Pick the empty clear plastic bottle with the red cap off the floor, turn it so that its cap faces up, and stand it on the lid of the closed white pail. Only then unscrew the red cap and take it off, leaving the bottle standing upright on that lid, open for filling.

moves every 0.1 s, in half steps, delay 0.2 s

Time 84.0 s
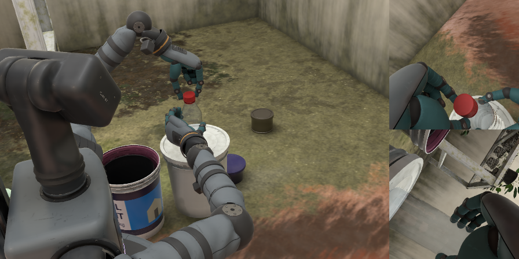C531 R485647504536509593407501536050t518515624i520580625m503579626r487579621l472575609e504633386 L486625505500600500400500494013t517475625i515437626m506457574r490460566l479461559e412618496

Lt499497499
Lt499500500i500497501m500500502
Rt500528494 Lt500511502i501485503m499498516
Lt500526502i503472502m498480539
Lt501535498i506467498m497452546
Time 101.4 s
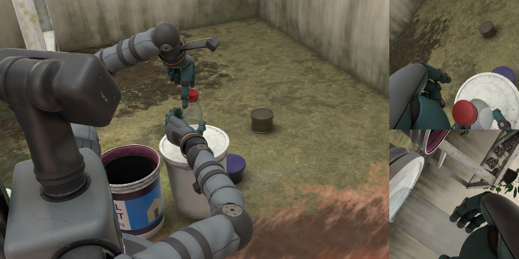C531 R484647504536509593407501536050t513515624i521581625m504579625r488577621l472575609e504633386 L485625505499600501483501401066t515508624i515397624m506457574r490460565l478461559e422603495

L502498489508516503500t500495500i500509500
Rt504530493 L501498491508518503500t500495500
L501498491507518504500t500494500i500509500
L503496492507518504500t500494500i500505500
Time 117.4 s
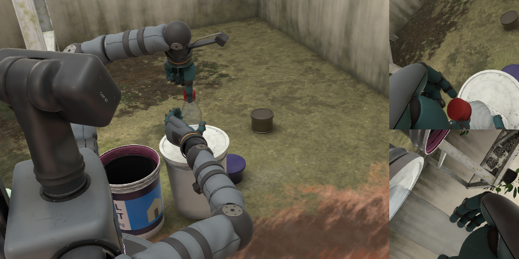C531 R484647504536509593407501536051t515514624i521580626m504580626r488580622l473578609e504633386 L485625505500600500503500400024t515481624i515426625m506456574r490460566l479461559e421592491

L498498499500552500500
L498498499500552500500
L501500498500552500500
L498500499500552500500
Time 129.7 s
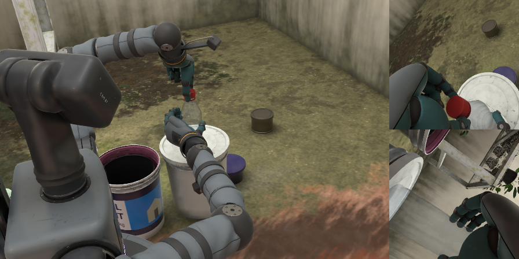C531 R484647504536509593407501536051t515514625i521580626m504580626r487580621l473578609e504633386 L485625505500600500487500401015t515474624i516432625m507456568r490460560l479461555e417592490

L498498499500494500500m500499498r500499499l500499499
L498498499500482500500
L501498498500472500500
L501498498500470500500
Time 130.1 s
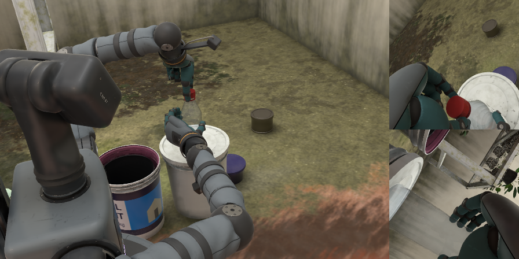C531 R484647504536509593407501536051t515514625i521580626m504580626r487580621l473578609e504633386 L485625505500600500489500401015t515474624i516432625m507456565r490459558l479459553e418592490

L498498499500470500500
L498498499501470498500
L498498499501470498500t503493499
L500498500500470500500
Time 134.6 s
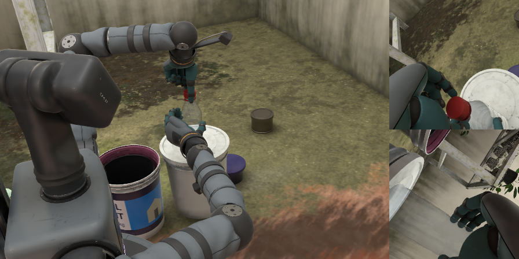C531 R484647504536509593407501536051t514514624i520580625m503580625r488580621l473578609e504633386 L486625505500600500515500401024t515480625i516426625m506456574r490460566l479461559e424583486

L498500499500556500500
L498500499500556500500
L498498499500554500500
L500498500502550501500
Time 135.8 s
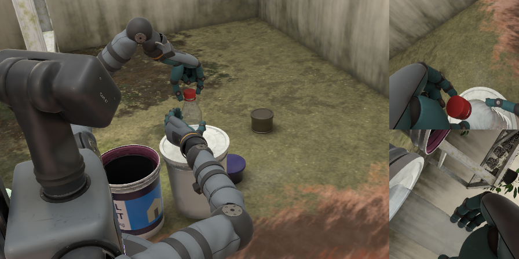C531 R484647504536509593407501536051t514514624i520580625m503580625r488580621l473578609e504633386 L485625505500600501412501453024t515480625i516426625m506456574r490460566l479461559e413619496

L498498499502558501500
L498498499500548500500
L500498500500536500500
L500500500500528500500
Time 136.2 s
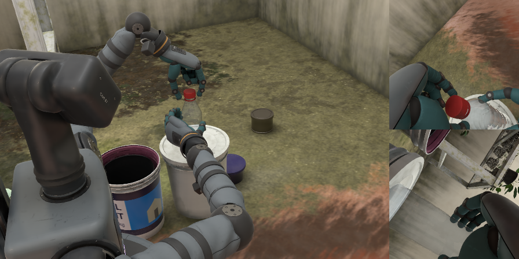C531 R484647504536509593407501536051t514514624i520580625m503580625r488580621l473578609e504633386 L485625505500600501400500494024t515480625i516426625m506456574r490460566l479461559e414621496

L498500499501526498500
Rt503520497m501494499r499497499 L498500499501528498500
L498498499500528500500
L500498500500528500500
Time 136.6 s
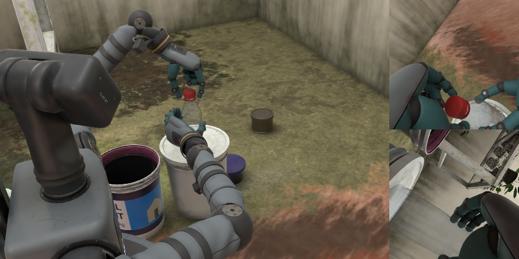C531 R484647504536509593407501536051t514514624i520580625m503580625r488580621l473578609e504633386 L485625505501600501402501517024t515480625i516426625m506456574r490460566l479461559e413617496

L500498500502528501500
L500498500502528501500
L498498499500530500500
L498500499500530500500
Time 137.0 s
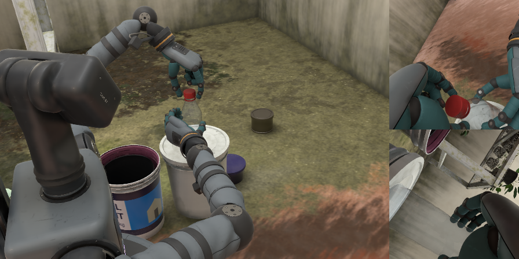C531 R484647504536509593407501536051t514514624i520580625m504580625r487580621l473578609e504633386 L485625506500600501408500539024t515480625i516426625m506456574r490460566l479461559e412609494

L498500499500530500500
L501498498500524500500
hold
L498498499501502498500
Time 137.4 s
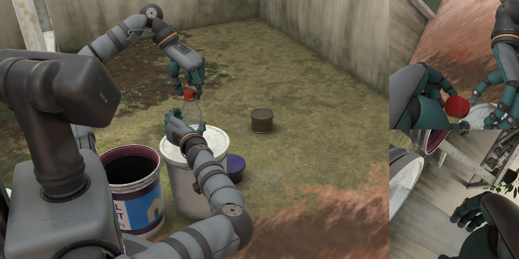C531 R484647504536509593407501536051t514514624i520580625m504580625r487580621l473578609e504633386 L485625506500600501419500558024t515480625i516426625m506456574r490460566l479461559e415602493

hold
L499500497500500500500
hold
hold
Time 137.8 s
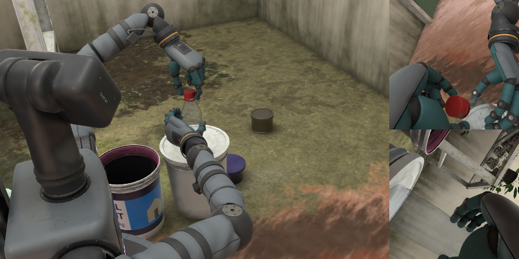C531 R484647504536509593407501536051t514514624i520580625m504580625r487580621l473578609e504633386 L485625506501600501421500561024t515480625i516426625m506456574r490460566l479461559e415601493

hold
Lt500494500i500504500
hold
Lt500494500i500504500
Lt500495500i500504500
Lt500495500i500504500
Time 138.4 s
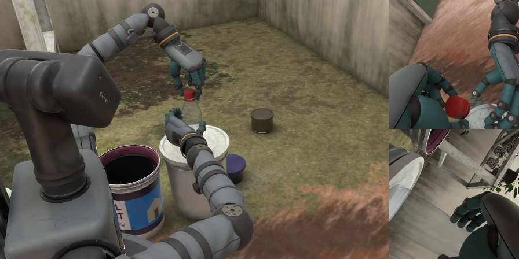C531 R484647504536509593407501536051t514514624i520580625m504580625r487580621l473578609e504633386 L485625506501600501421500561018t515476625i516429625m506456574r490460566l479461559e415601493

Lt500498500i500501500
Lt500495498i500505499m500500499r500500499l500500499
Lt500493497i500507498m500500497r500500497l500500497
Lt500491498i500508498
Lm500500497r500500497
Lm500500497r500500497l501499498
Lm500500497l501499498
Lt501492498m500500497r500500497l500499498
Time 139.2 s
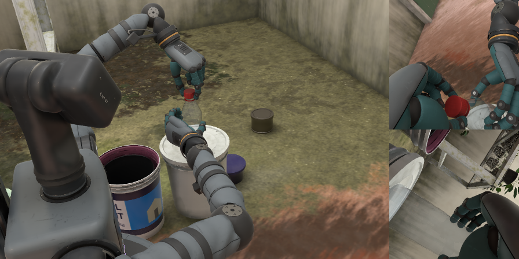C531 R484647504536509593407501536051t514514624i520580625m504580625r487580621l473578609e504633386 L485625506501600501421500561014t515472624i515431625m506456571r491460563l479461557e415601493

hold
Lm500500497r499499498l500500498
hold
Rt502520497r501497500
Lm500499499r500499499l500499499
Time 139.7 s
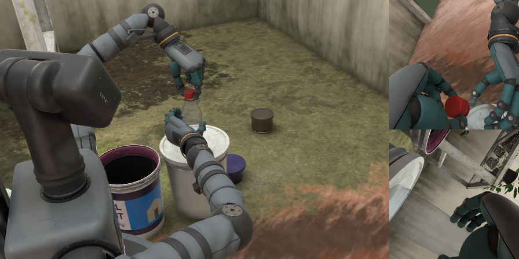C531 R484647504536509593407501536051t514514624i520580625m504580625r487580621l473578609e504633386 L485625506501600501421500561013t515472624i515431625m506456567r490460559l479460554e415601493

hold
hold
L498498499500494500500
L498498499500482500500
L498498499500472500500
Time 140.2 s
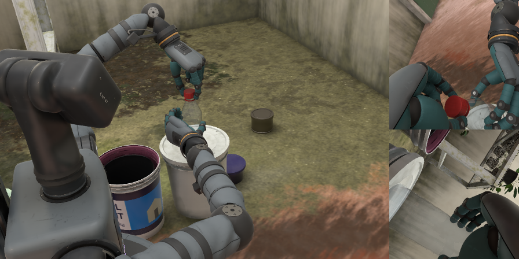C531 R484647504536509593407501536051t514514624i520580625m504580625r488580621l473578609e504633386 L485625506501600501420500560014t515472624i515431625m506455565r490458558l478459552e415601493

L498498499500470500500
L500498500500470500500
L500498500500470500500
L499498497500470500500
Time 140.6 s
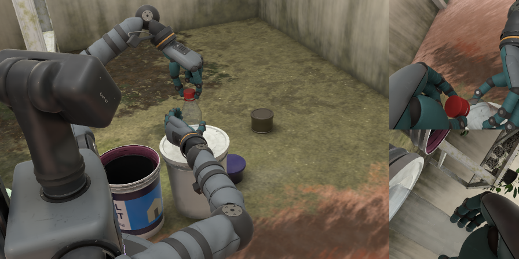C531 R484647504536509593407501536051t514514624i520580625m504580625r488580621l473578609e504633386 L485625506500600501410500543014t515472624i515431625m506455565r490458558l478459552e413606494

L499498497500468500500
L498498499500460500500
L498500499500454500500
L501500498501452498500
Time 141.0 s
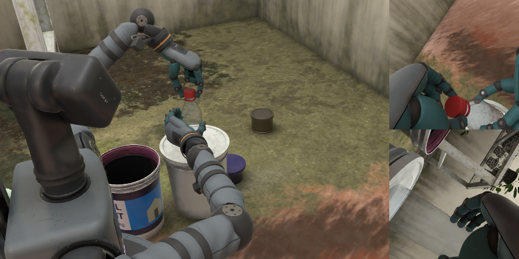C531 R484647504536509593407501536051t514514624i520580625m504580625r488580621l473578609e504633386 L485625505500600501402500519014t515472624i515431625m506455565r490458558l478459552e411613495

L500498500500450500500
L498498499500444500500
L498498499500434500500
L499498497500430500500
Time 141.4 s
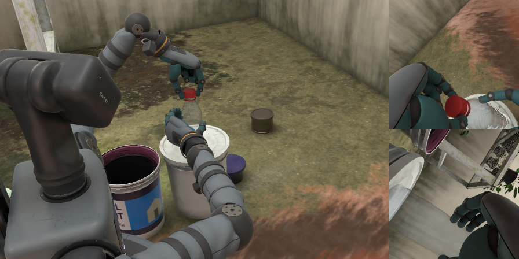C531 R484647504536509593407501536051t514514624i520580625m504580625r488580621l473578609e504633386 L485625505500600501402501481014t515472624i515431625m506455565r490458558l478459552e414622496

L501498498500436500500
L500498500500446500500
L498498499498452499500
L498500499498454499500
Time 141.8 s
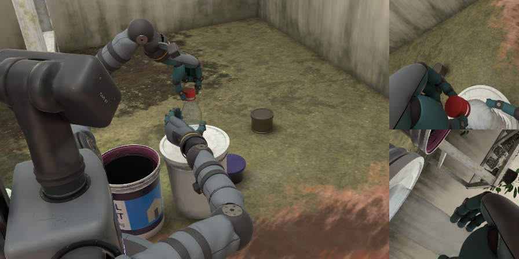C531 R484647504536509593407501536051t514514624i520580625m504580625r488580621l473578609e504633386 L485625505500600501423501436014t516472624i515431625m506455565r490458558l478459552e412616495

L499498497500456500500
L501498498500452500500
L501498498501450498500
L498498499499448497500
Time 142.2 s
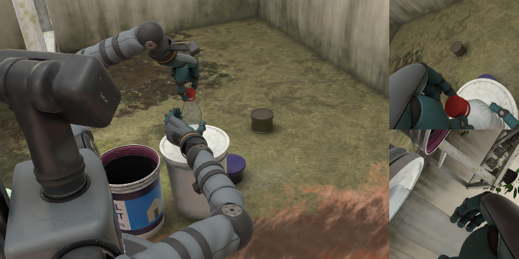C531 R484647504536509593407501536051t514514624i520580625m504580625r488580621l473578609e504633386 L485625505500600501450500413014t516472624i515431625m506455565r490458558l478459552e410602492

L498498499498448499500
L500498500500444500500t499492498r500499499
L500498500500440500500
L498498499500436500500
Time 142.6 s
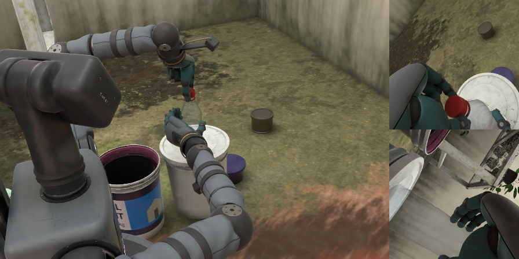C531 R484647504536509593407501536051t514514624i520580625m504580625r488580621l473578609e504633386 L486625505500600500488500401014t516472624i515431625m506455565r490458558l478459552e415588487

L498498499500434500500
L500498500500434500500
L500498500501434498500
L498498499501440498500
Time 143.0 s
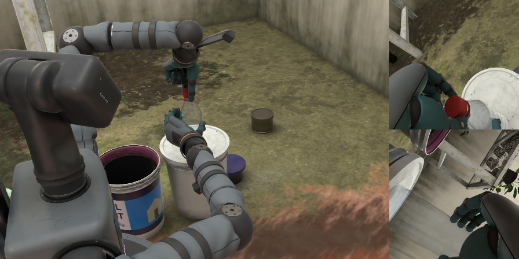C531 R484647504536509593407501536051t514514624i520580625m504580625r488580621l473578609e504633386 L486625505500600500537500407014t515472624i515431625m506455565r490458557l478459552e426578482

L498498499500464500500
Rt504520497i501490499r499497500
hold
hold
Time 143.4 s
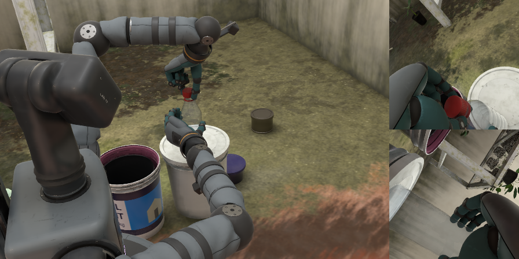C531 R484647504536509593407501536051t514514624i520580625m504580625r488580621l473578609e504633386 L486625505500600500567500426014t514472624i515431625m506455565r490458557l478459552e437575478

R501502498 L498498499500500500500
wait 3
L501498498
hold
L498496499
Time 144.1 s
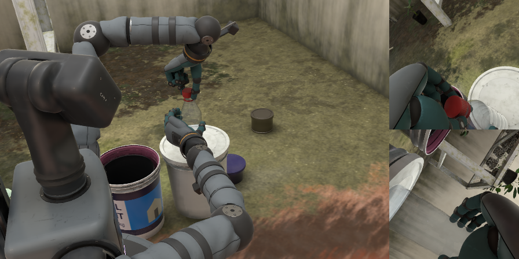C531 R484647504536509593407501536051t514514624i521580625m504580625r487580621l473578609e504633386 L486625505500600500567500426014t514472624i515431625m506455565r490458557l478459552e437575478

L498496499
hold
L500496500
hold
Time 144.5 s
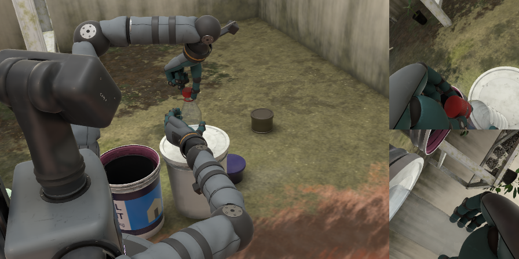C531 R484647504536509593407501536051t514514624i521580625m504580625r487580621l473578609e504633386 L486624505500600500567500426014t514472624i515431625m506455565r490458557l478459552e437574478

L499498497
L499498497
hold
Ri499490499m500495499r501496499
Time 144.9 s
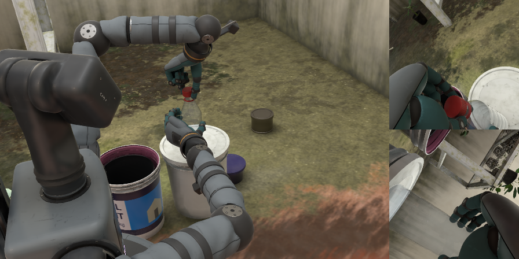C531 R484647504536509593407501536051t514514624i521580625m504580625r487580621l473578609e504633386 L486624505500600500567500426014t514472624i515431625m506455565r490458557l478459552e437574478

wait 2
R500502500
Lt502492498
L498498499
L498496499
hold
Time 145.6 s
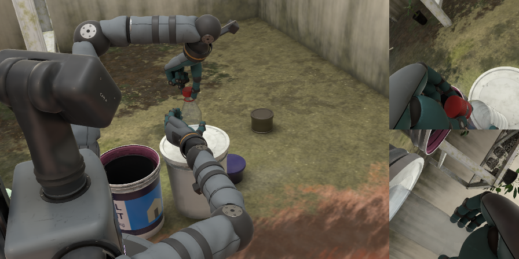C531 R484648504536509593407501536051t514514624i520580625m504580625r487580621l473578609e504633386 L486624505500600500567500426014t514472624i515431625m506455565r490458557l478459552e437574478

L500498500
hold
hold
hold
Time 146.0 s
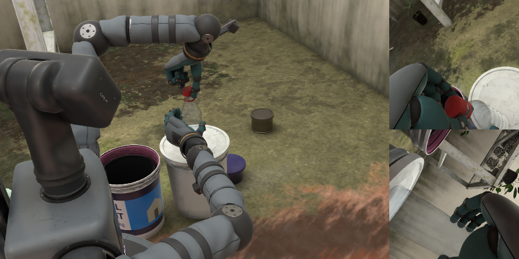C531 R484648504536509593407501536051t514514624i520580625m504580625r487580621l473578609e504633386 L486624505500600500567500426014t515472624i515431625m506455565r490458557l478459552e437574478

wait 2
L498494499t500491498i501508499
L498490499i501509499m500500499l500500499
L500486500
L500486500i502509498r500499499
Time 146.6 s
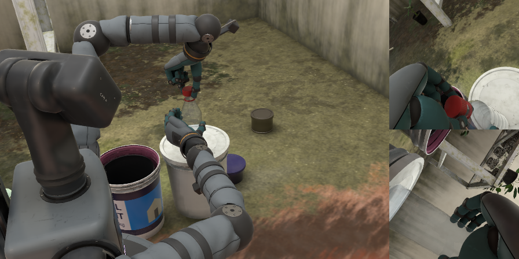C531 R484648504536509593407501536051t514514624i520580625m504580625r487580621l473578609e504633386 L486623505500600500567500426014t515472624i515431625m506455565r490458557l478459552e437574478

L498484499
L498482499
L500482500500510500500
L501484503500518500500
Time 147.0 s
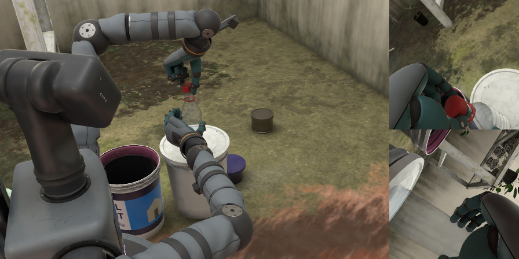C531 R484648504536509593407501536051t514514624i520580625m504580625r487580621l473578609e504633386 L486620505500600500567500426014t515472624i515431626m506455564r490457556l478459551e437573477

L499484504500522500500
L499484504500526500500
L497486508501526498500
L496488509500526500500
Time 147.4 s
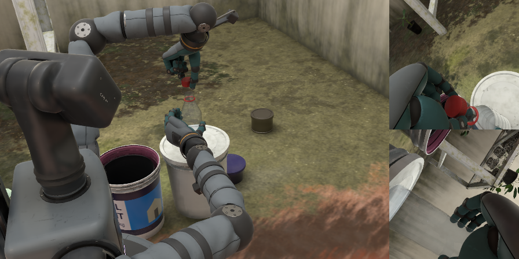C531 R484648504536509593407501536051t514514624i520580625m504580625r487580621l473578609e504633386 L486617506500600500558500419014t515472624i516431625m506455564r490457556l478459551e434573477

L497490512500528500500
L500492514500530500500
L500496517500530500500
L500500517500530500500
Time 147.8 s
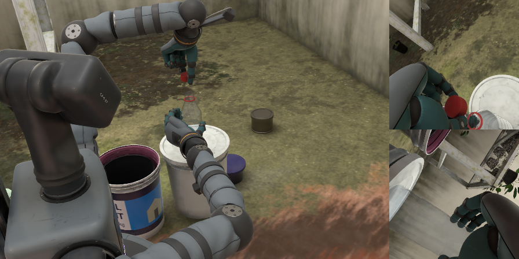C531 R484648504536509593407501536051t514514624i520580625m504580625r487580621l473578609e504633386 L485614508500600500540500408014t515472624i516431625m506455564r490457556l478459551e429574479

L499504519501532498500
L498504521501532498500
L499504523500532500500
L499506523502534501500
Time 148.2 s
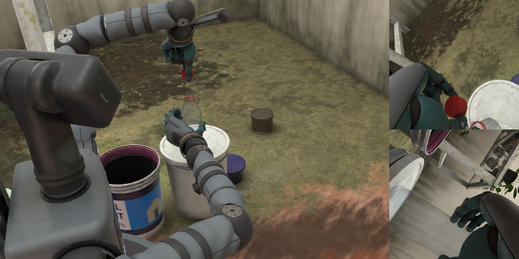C531 R484648504536509593407501536051t514514624i520580625m504580625r487580621l473578609e504633386 L486614512500600500516500401014t515472624i516431625m506455564r490457556l478459551e423578482

L500508522502534501500
L498508521500534500500
L499510523501536498500t502491498m500499499
L499514523501536498500
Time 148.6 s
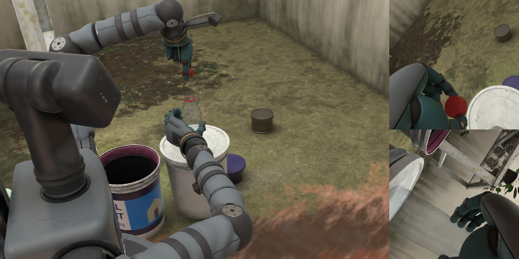C531 R484648504536509593407501536051t514514624i520580625m504580625r487580621l473578609e504633386 L485616517499600500490500400014t515472624i516431625m506455564r490457556l478459551e418584486

L497516522500536500500
L497516522500536500500
L498518518500536500500
L499520516500536500500
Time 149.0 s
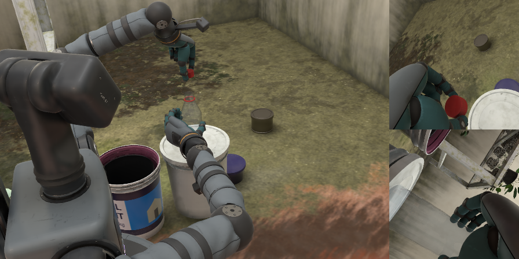C531 R484648504536509593407501536051t514514624i520580625m504580625r487580621l473578609e504633386 L485619523500600500463500407014t516472624i516431625m506454563r490457556l478459551e413593490

L499520516500538500500
L499520516503538499500
L500522514503536499500
L503524514500536500500
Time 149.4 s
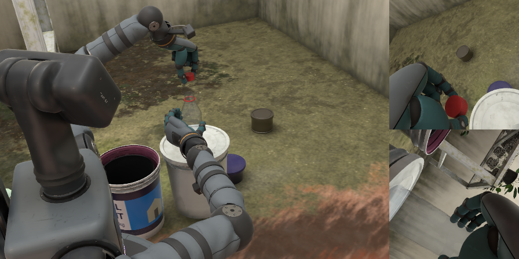C531 R484648504536509593407501536051t514514624i520580625m504580625r487580621l473578609e504633386 L485624527500600499439499421014t516472624i516431625m506454563r490457556l478459551e411604493

L503526509500536500500
L502528508500536500500
L500528507500536500500
L498530506502534501500
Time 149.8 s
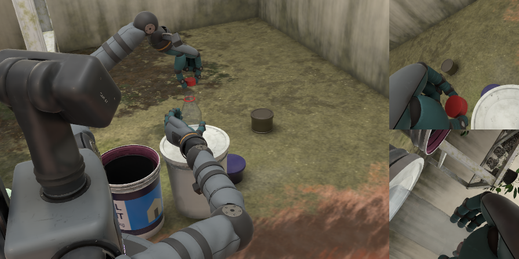C531 R484648504536509593407501536051t514514624i520580625m504580625r487580621l473578609e504633386 L485629530500600500419500441014t516472624i516431625m506454563r490457556l478459551e412614495

L498534506502534501500
L498536506500534500500
L499536504500534500500
L501538503500532500500
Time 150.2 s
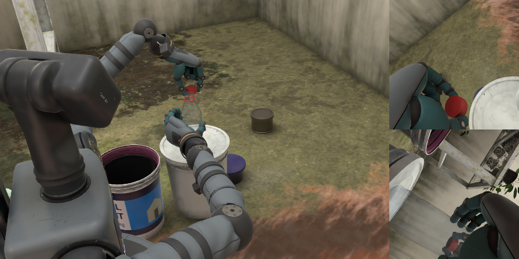C531 R484648504536509593407501536051t514514624i520580625m504580625r487580621l473578609e504633386 L485636532500600500406500465014t516472624i516431625m506454563r490457556l478459551e414621496

L501538503500532500500e493486500
L499536502500532500500e488462497
L497532501502530501500e493458496
L497532501500528500500
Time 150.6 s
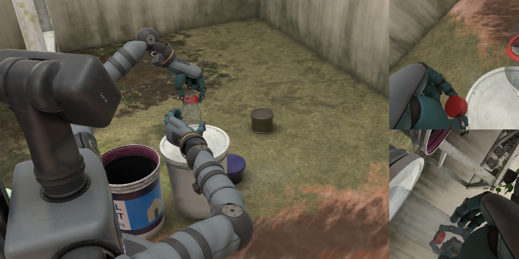C531 R484648504536509593407501536051t514514624i520580625m504580625r487580621l473578609e504633386 L485645533500600500400500490014t516472624i516431625m506454563r490457556l478459551e414622496

L498534499501526498500
L500532500501526498500
L500530500500526500500
L502530501500524500500
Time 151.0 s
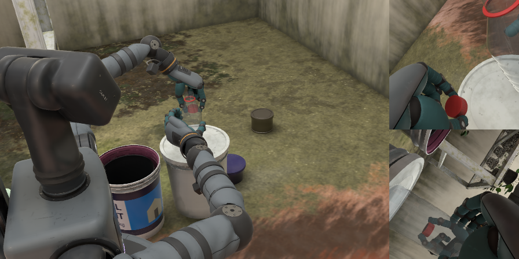C531 R484648504536509593407501536051t514514624i520580625m504580625r487580621l473578609e504633386 L485653534499600501401499512014t516472624i516431625m506454563r490457556l478459551e414613496

L502530501499518497500
L500530500501514498500
L497528498
L496526495
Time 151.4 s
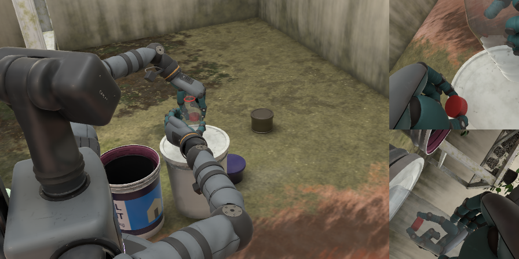C531 R484648504536509593407501536051t514514624i520580625m504580625r487580621l473578609e504633386 L485660534500600500404500529014t516472624i516431625m506454563r490457556l478459551e420609496

L496526495
L495524497
L497514498
hold
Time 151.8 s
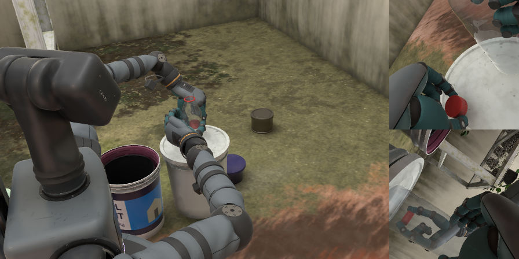C531 R484648504536509593407501536051t514514624i520580625m504580625r487580621l473578609e504633386 L485667534500600501405500532014t516472624i516431625m506454563r490457556l478459551e421611497

hold
hold
Lt500491498
hold
L499500497
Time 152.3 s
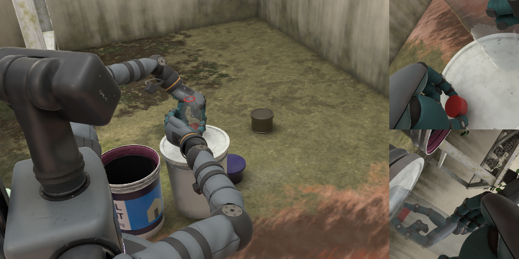C531 R484648504536509593407501536051t514514624i520580625m504580625r487580621l473578609e504633386 L485669534500600501405500532014t516472624i516431625m506454563r490457556l478459551e420611497

L500502493
L501504491
L503504492
L502504494
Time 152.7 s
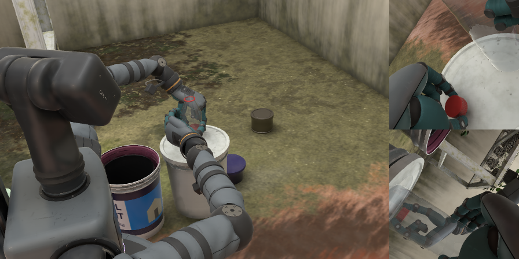C531 R484648504536509593407501536051t514514624i520580625m504580625r487580621l473578609e504633386 L485669533500600501405500532014t515472624i516431625m506454563r490457556l478459551e420612497

L498504496
L499502497
L499502497
L498500499
